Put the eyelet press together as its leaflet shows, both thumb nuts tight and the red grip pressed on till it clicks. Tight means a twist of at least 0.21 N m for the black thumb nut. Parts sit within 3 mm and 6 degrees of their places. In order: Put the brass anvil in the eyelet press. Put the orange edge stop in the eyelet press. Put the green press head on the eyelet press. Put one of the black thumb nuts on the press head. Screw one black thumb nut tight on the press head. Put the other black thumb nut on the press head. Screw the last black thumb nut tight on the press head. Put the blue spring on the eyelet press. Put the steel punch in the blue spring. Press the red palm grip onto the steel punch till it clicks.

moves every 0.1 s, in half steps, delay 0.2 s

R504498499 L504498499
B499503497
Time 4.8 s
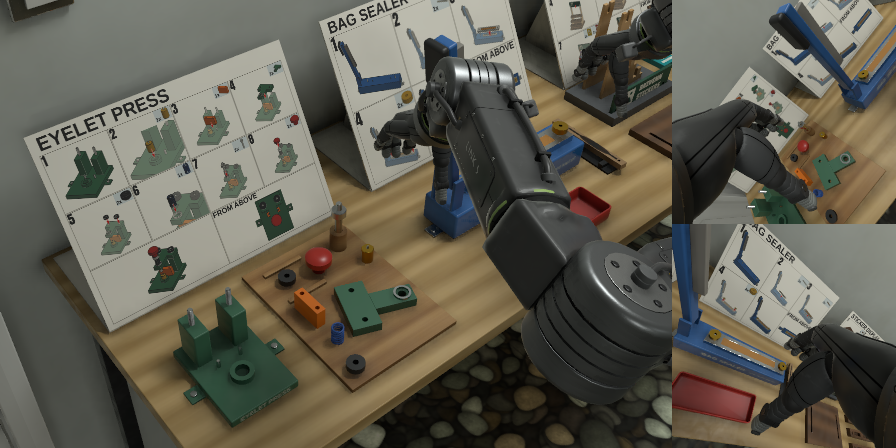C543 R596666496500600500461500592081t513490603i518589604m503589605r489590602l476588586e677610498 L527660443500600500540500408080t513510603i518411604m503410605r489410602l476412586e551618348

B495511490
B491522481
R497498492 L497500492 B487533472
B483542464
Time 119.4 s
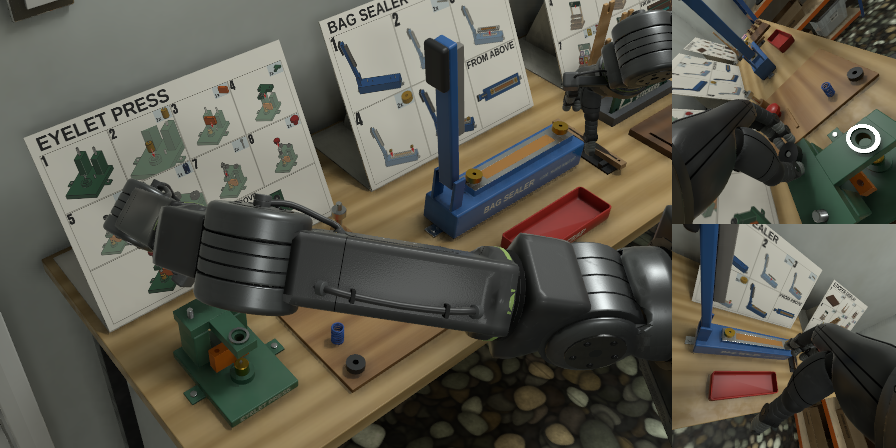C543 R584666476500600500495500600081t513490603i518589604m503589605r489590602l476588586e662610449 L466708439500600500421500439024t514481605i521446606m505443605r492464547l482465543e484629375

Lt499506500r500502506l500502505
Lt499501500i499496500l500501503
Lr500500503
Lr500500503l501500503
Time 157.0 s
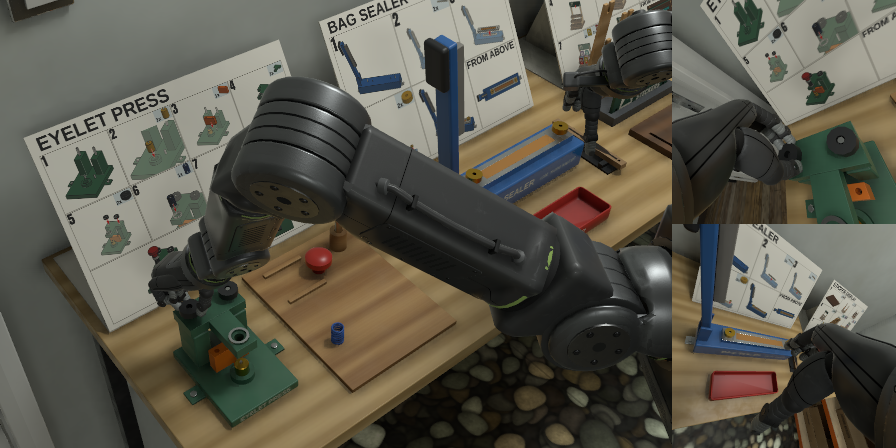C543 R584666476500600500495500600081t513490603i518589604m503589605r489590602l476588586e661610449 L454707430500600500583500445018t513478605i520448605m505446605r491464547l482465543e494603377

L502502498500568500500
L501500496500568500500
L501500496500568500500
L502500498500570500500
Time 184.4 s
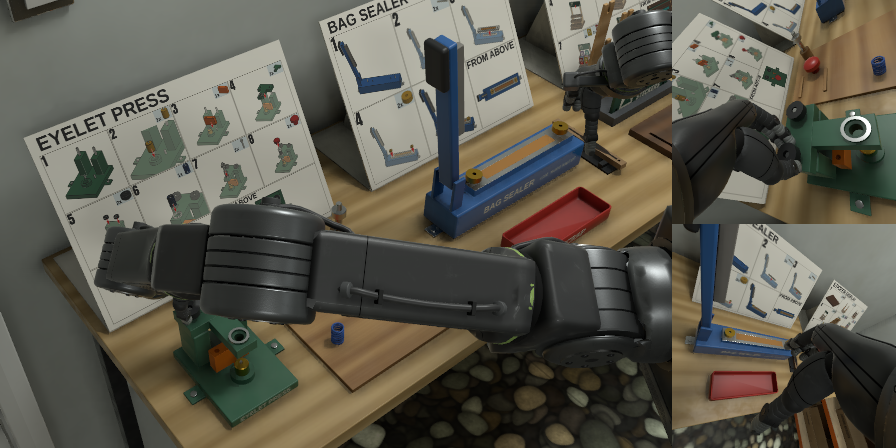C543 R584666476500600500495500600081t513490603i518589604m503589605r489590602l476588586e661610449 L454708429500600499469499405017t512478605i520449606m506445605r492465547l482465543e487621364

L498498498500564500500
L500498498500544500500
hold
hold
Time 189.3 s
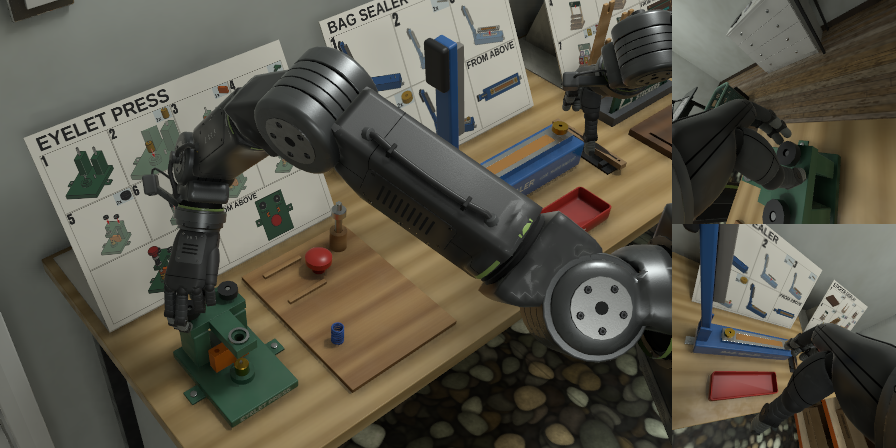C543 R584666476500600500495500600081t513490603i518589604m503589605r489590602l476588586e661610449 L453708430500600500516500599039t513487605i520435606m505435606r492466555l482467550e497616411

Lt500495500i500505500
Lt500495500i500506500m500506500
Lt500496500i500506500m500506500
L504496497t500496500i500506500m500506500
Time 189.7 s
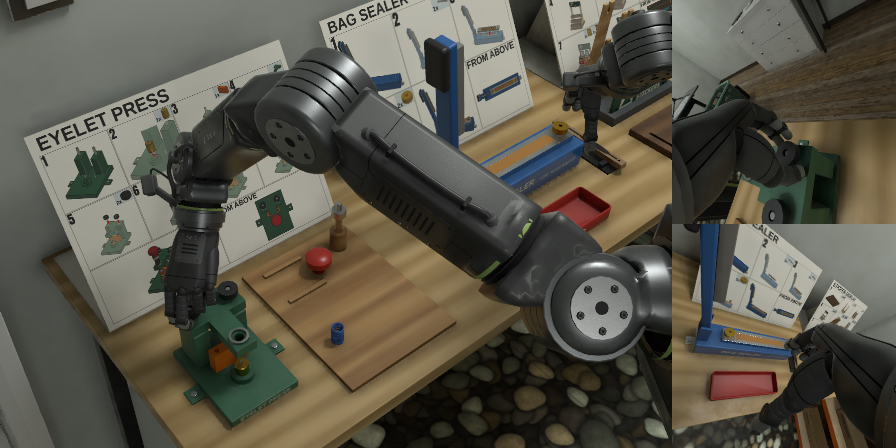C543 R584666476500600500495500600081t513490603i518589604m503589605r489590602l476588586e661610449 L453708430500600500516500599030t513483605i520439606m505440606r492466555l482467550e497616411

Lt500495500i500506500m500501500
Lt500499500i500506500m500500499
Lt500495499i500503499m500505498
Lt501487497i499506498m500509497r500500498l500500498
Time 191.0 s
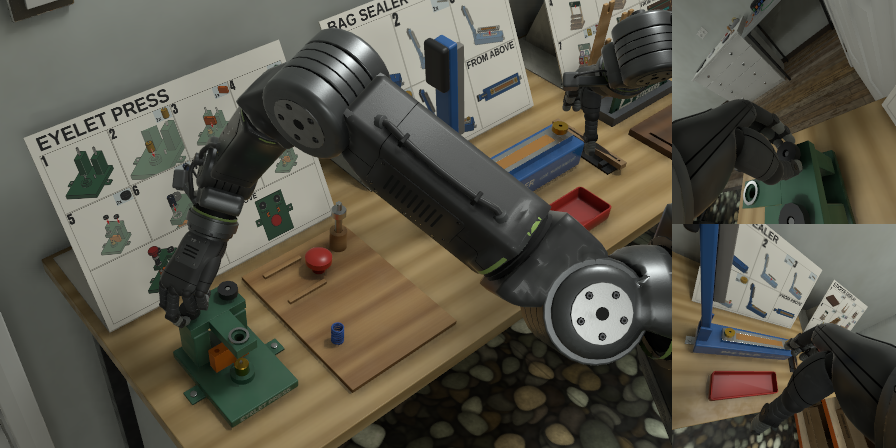C543 R584666476500600500495500600081t513490603i518589604m503589605r489590602l476588586e661610449 L453708430500600500557500582018t513478604i520447605m504446606r492467550l483467546e499610410

L504496499500586500500m500512495
L504496499500586500500e493478452
L504496499500586500500e490484447
L504496499500586500500i498510497r499499499l500499499
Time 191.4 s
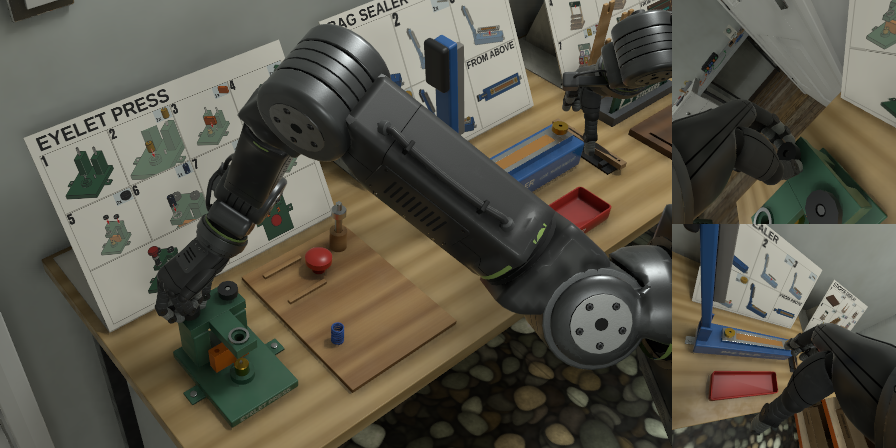C543 R584666476500600500495500600081t513490603i518589604m503589605r489590602l476588586e661610449 L453708430500600500590500545018t514478605i520448605m505446605r492466548l482466544e499605402

L504496497500586500500
L504496497500586500500
L504496497500586500500
L504496497502586500500
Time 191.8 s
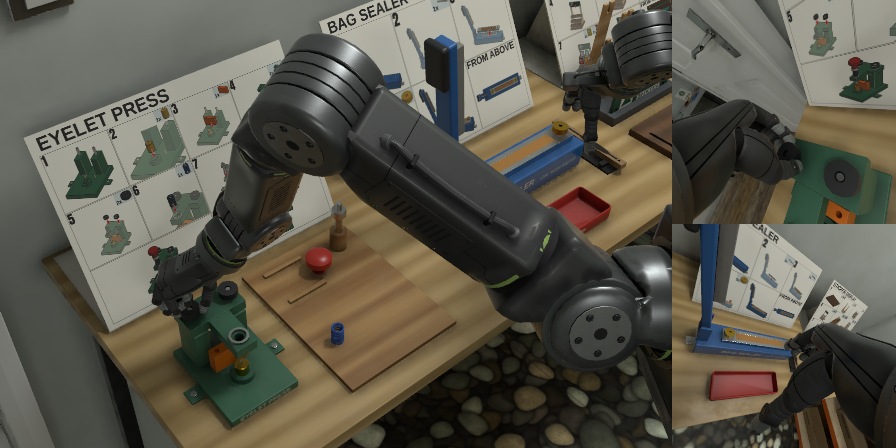C543 R584666476500600500495500600081t513490603i518589604m503589605r489590602l476588586e661610449 L453708430500600499600500495018t514478605i520448605m505446606r491465547l482465543e498602393

L504496497502586500500
L504496497500586500500
L504498497500586502500
L504498497500586502500
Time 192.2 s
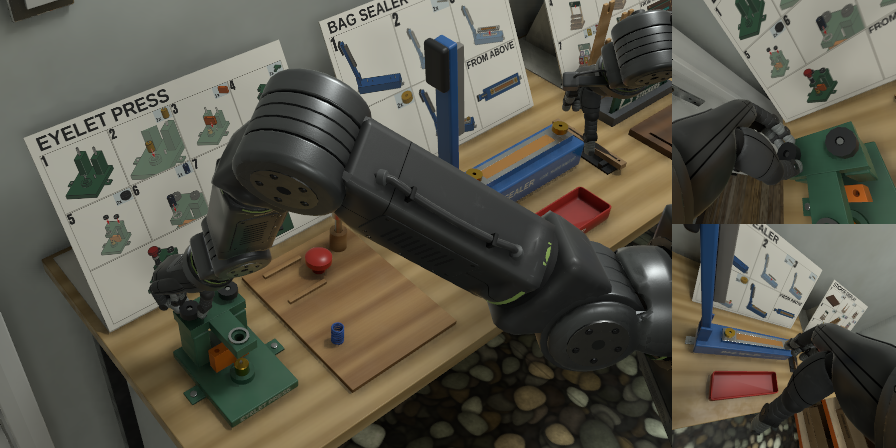C543 R584666476500600500495500600081t513490603i518589604m503589605r489590602l476588586e661610449 L454708430500600500585500447018t514478605i520448605m505446606r491465547l482465543e495603381

L502498498500586500500
L501496496500586500500
L501496496500586500500
L501496496500586500500e480550471
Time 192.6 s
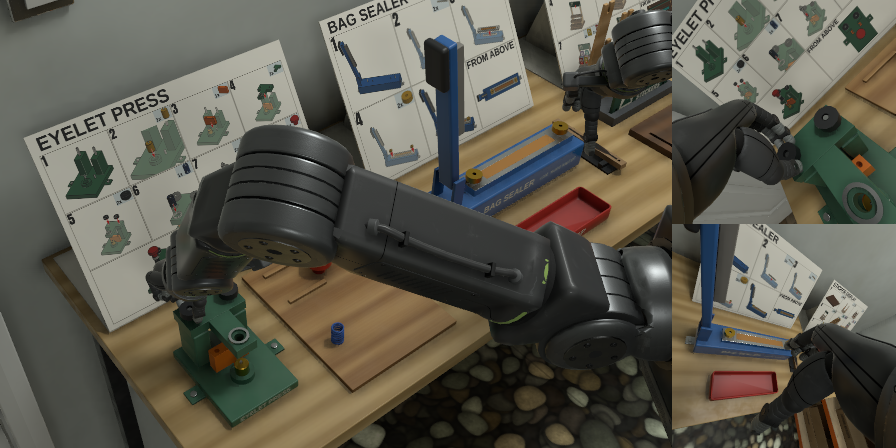C543 R584666476500600500495500600081t513490603i518589604m503589605r489590602l476588586e661610449 L454708430500600500549500413018t514478605i520448605m505446606r491465547l482465543e492607370

L502496498500586500500
L500498498500586500500
L499498496500586500500
L499496496500586500500
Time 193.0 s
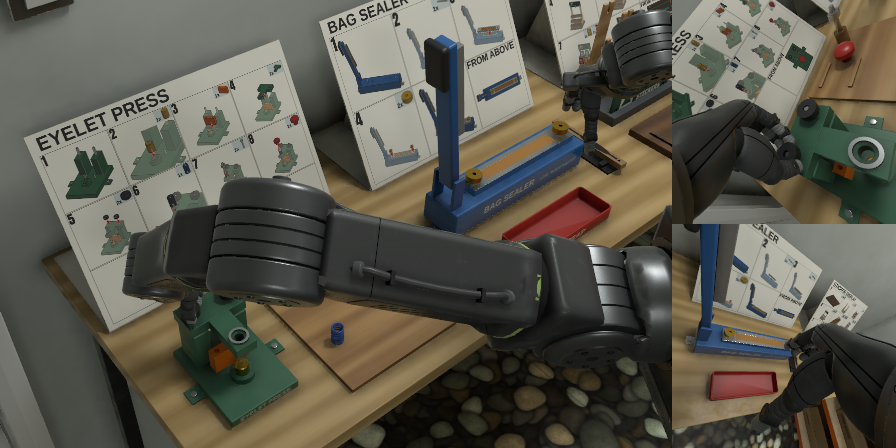C543 R584666476500600500495500600081t513490603i518589604m503589605r489590602l476588586e661610449 L454708430500600499500499400018t514478605i520448605m505446605r491465547l482465543e489615364

L500496498502584500500
L500496498502582500500
L500496498500570500500
L500496498500556500500t499477492r500499499
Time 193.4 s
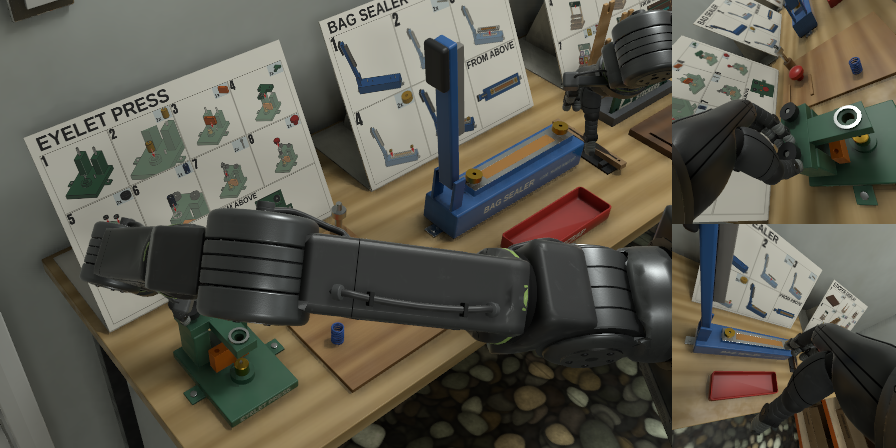C543 R584666476500600500495500600081t513490603i518589604m503589605r489590602l476588586e662610449 L454708429500600500451500413018t514478605i520448605m505446605r491465547l482465543e486624366

L500496498500534500500
hold
hold
hold
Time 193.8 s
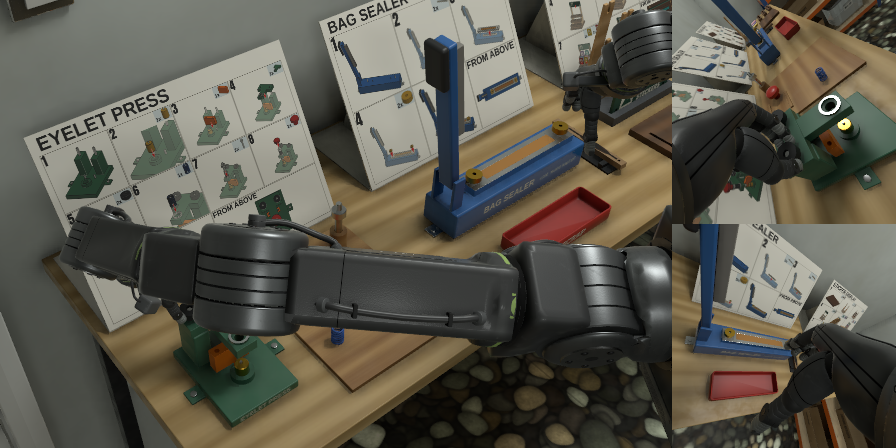C543 R584666476500600500495500600081t513490603i518589604m503589605r489590602l476588586e662610449 L454708429500600500427500432018t514477604i520448605m505446606r491464547l482465543e483631370

hold
Lt499488497i499505498m500506498
Lt501500500i500501500m500501500
Lt500501500i500499500m500499500
Lt500502500i500499500m500499500
Lt500502500i500498500m500498500
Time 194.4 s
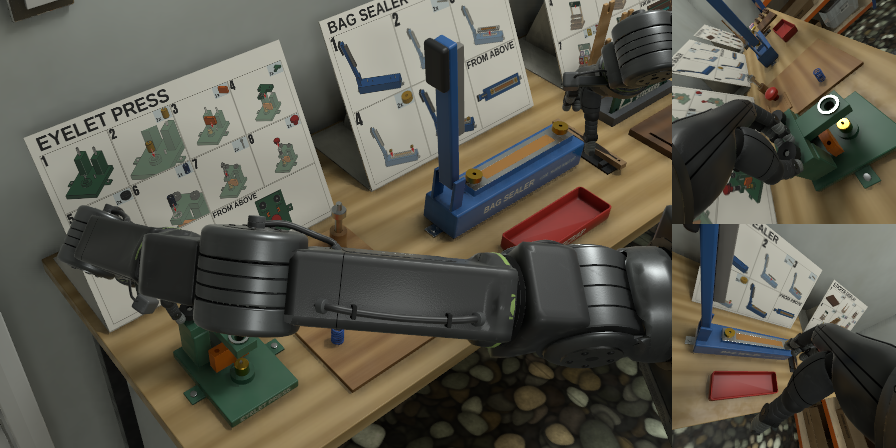C543 R584666476500600500495500600081t513490603i518589604m503589605r489590602l476588586e661610449 L454708429500600500426500432020t514478605i520446606m506444606r491464547l482465543e483632371

Lt500503500i500498500m500498500
Lt499507500i500490500m500492499r500501503l500500502
Li499490499m500492499l500501503
Li500492499r500502506l501502505
Lt499502500i500497500m500498500r500500504l500501503
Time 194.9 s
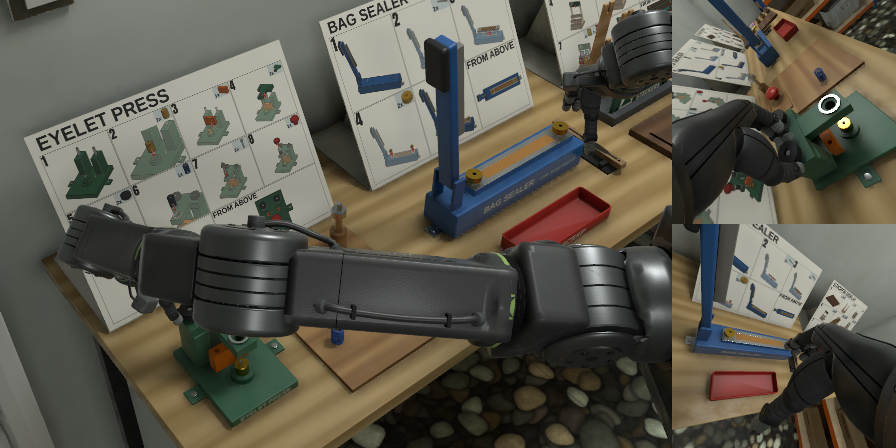C543 R584666476500600500495500600081t513490603i518589604m503589605r489590602l476588586e661610449 L454708429500600500427500432028t514482605i520442606m506441606r492464547l482465543e483632371

Lr500500502l500500503
Lr500500502l500500502
L502498500500490500500i500501500
L502498500500472500500l500500501
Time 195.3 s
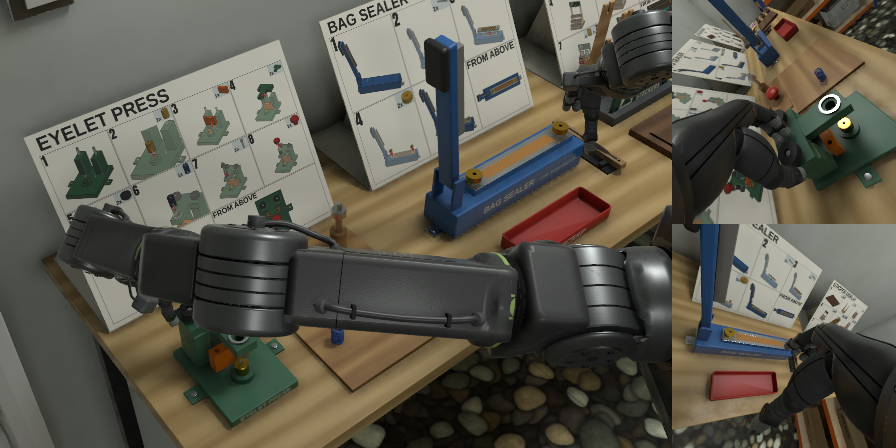C543 R584666476500600500495500600081t513490603i518589604m503589605r489590602l476588586e662610449 L454708429500600500427500432039t513487605i520434606m506435605r492465552l482467547e483632371

L502498500500446500500r500500502l500500501
L504498499500418502500
L504498497500396502500
L504496497500386500500
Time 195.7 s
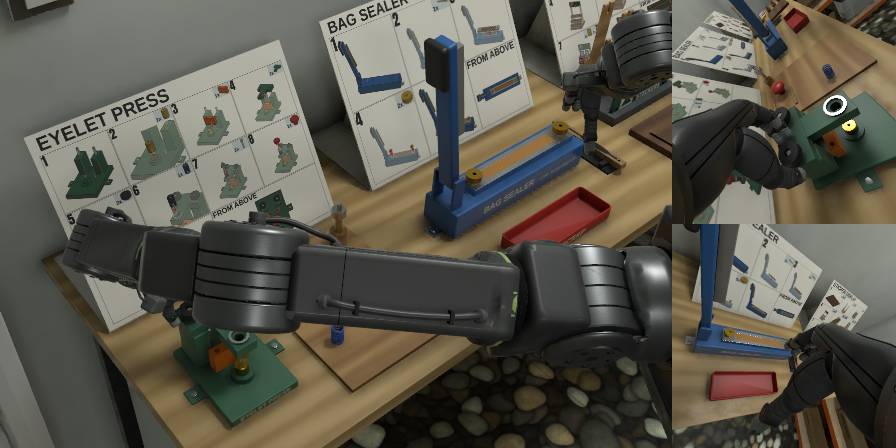C543 R584666476500600500495500600081t513490603i518589604m503589605r489590602l476588586e662610449 L454708430500600500437500422039t513487605i520435606m506435606r492466554l482467549e484629369

L501496496502382500500
L501498496502382500500
L502498498500382502500
L502498498500382502500
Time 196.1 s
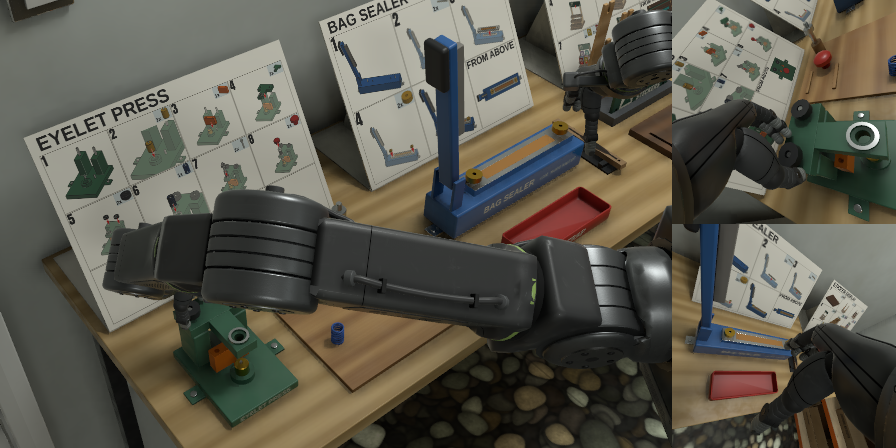C543 R584666476500600500495500600081t513490603i518589604m503589605r489590602l476588586e662610449 L454708430500600499494499400039t513487605i520435606m506435606r492466555l482467550e488617365

L502498498500382502500
L502498498500382502500e525452595
L502498498500382500500
L502498498500382500500
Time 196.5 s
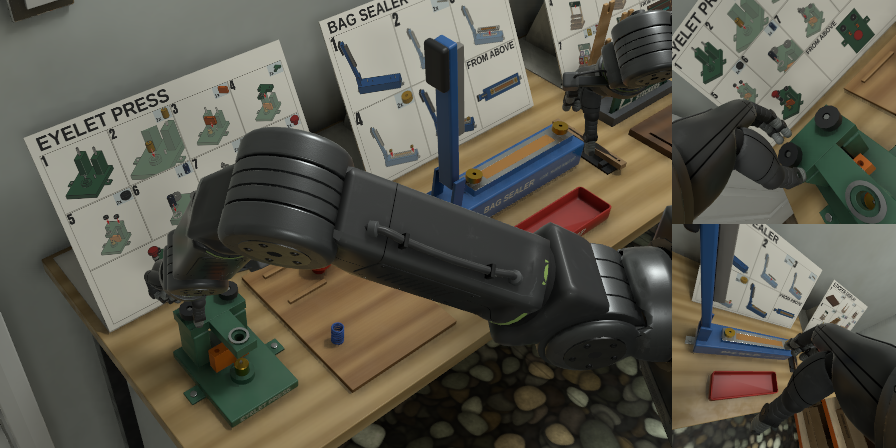C543 R584666476500600500495500600081t513490603i518589604m503589605r489590602l476588586e661610449 L453708430500600500559500420039t513487605i520435606m506435606r492466555l482467550e492607371

L502500500500382500500
L504500499500382502500e513508583
L504500499498384500500
L506500497498384498500
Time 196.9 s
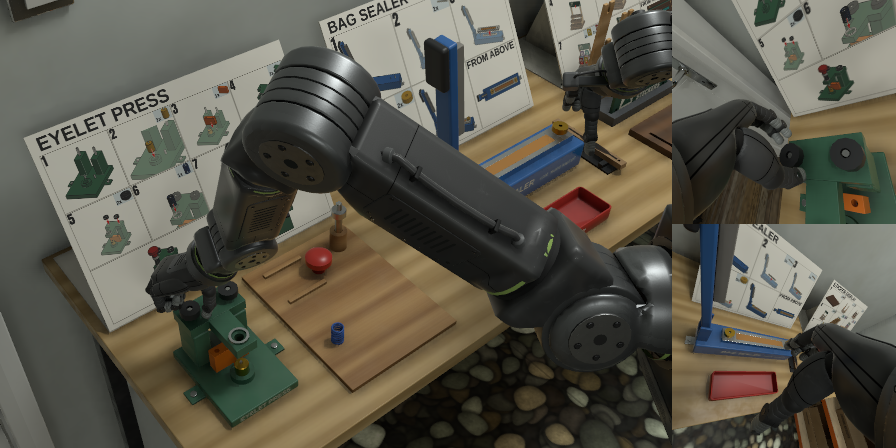C543 R584666476500600500495500600081t513490603i518589604m503589605r489590602l476588586e661610449 L453708430500600501597500477039t513487605i520435606m506435606r492466555l482467550e497601389

L506500497500382498500
L506500497500382498500
L504500497500382500500e490550545
L504500497500382500500e498550553
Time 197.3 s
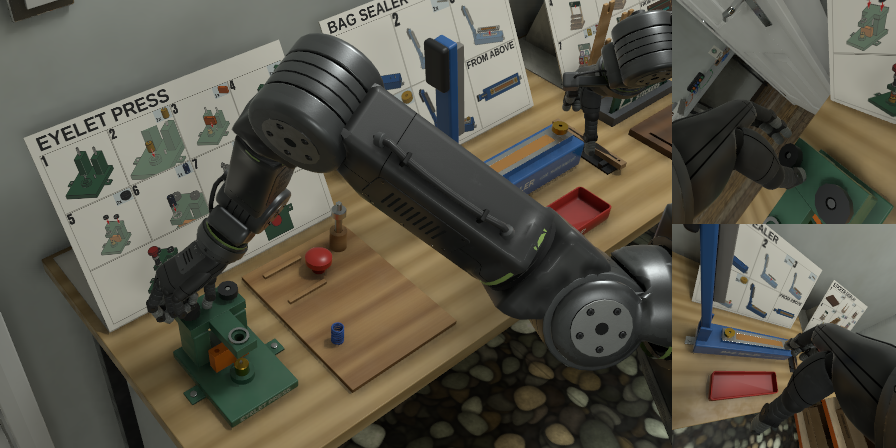C543 R584666476500600500495500600081t513490603i518589604m503589605r489590602l476588586e661610449 L453708430499600500590501544039t513487605i520435606m506435606r492466555l482467550e497605398

L506500499502394500500e507542562
L506498499502412500500e508536553
L504498499502440500500
L502498500502466500500e504518524
